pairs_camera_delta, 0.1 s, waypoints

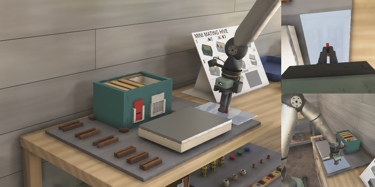R 294 54 1538, -12 92 38, 68 -20 70, 7. Base. Camera 554, 3 -95 -30

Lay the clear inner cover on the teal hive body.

position x=-9 y=-29 z=-9 rotation rx=+0.2 ry=-6.2 rz=-1.9 grip=-7 | base forward=+0 left=+0 turn_left=+0.0
